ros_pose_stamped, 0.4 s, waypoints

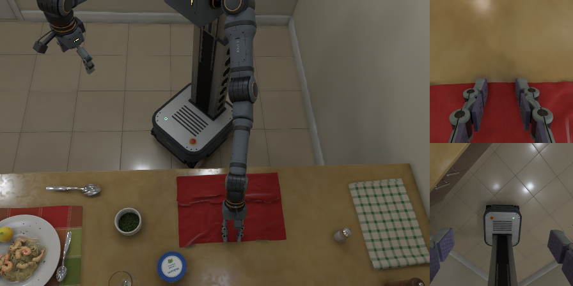R 607 27 406, 0 0 -100, 0 -100 0, 106. L 596 699 24, 41 40 -82, 71 -71 0, 35. Camera 918 759 1295, -39 -24 -89, -66 75 8
right_pose: {position: {x: 0.6073, y: 0.0271, z: 0.4058}, orientation: {x: 1.000, y: 0.000, z: -0.001, w: 0.001}}
right_gripper: {position: 0.1059}
left_pose: {position: {x: 0.5964, y: 0.6985, z: 0.0244}, orientation: {x: -0.882, y: -0.366, z: -0.276, w: 0.112}}
left_gripper: {position: 0.0351}

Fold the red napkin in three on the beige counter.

right_pose: {position: {x: 0.6070, y: 0.0272, z: 0.4057}, orientation: {x: 1.000, y: 0.000, z: -0.001, w: 0.001}}
right_gripper: {position: 0.1060}
left_pose: {position: {x: 0.5959, y: 0.6989, z: 0.0190}, orientation: {x: -0.882, y: -0.366, z: -0.276, w: 0.113}}
